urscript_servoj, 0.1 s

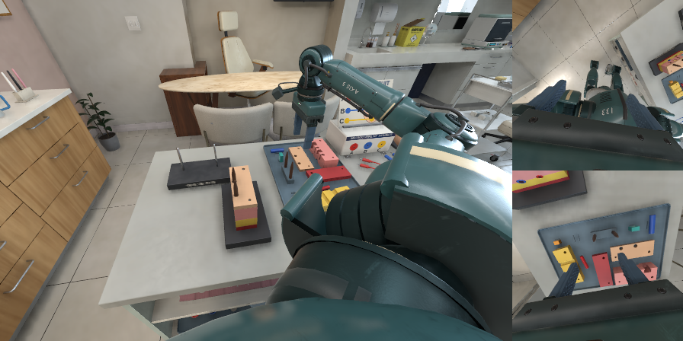R joints 131 103 -112 98 -96 108 -54, 301 -572 1058, 1 1 -100, 77 -64 0, 72. L joints 152 33 -90 94 -32 116 -105, 257 131 1387, 0 0 -100, 0 -100 0, 110. Torso joints 437. Base. Head -52 40. Camera 82 -67 1374, 47 -60 -64, -79 -62 0
servoj([2.2798, 1.7945, -1.9588, 1.7189, -1.6679, 1.8893, -0.9371]) # right
rq_move(89) # right
servoj([2.6474, 0.5797, -1.5714, 1.6336, -0.5548, 2.0193, -1.8336]) # left
rq_move(0) # left
set_torso([0.437])
set_base([0.000, 0.000, 0.0000])
set_head([-0.9063, 0.6971])

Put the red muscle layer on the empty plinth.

servoj([2.2118, 1.8733, -1.9282, 1.6717, -1.7281, 1.8461, -1.0660]) # right
rq_move(98) # right
servoj([2.6435, 0.5853, -1.5731, 1.6501, -0.5573, 2.0081, -1.8307]) # left
set_torso([0.441])
